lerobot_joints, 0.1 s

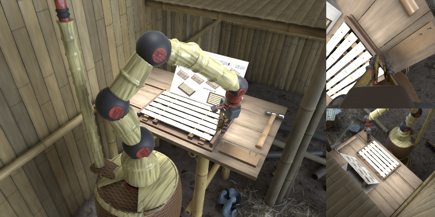R joints 36 -20 51 97 13 52 -8, 408 -209 873, 11 15 -98, -57 -80 -18, 11. Torso joints 60. Base. Camera -522 -485 1713, 66 44 -61, 54 -84 -2
{"j1.pos": 35.7, "j2.pos": -19.5, "j3.pos": 51.1, "j4.pos": 96.9, "j5.pos": 13.3, "j6.pos": 52.2, "j7.pos": -8.3, "grip.pos": 9, "t1.pos": 60.4, "forward.pos": 0.0, "left.pos": 0.0, "turn_left.pos": 0.0}

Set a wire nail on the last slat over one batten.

{"j1.pos": 40.4, "j2.pos": -14.7, "j3.pos": 50.7, "j4.pos": 91.7, "j5.pos": 14.8, "j6.pos": 54.6, "j7.pos": -23.2, "grip.pos": 9, "t1.pos": 60.4, "forward.pos": -0.1, "left.pos": 0.0, "turn_left.pos": 0.0}
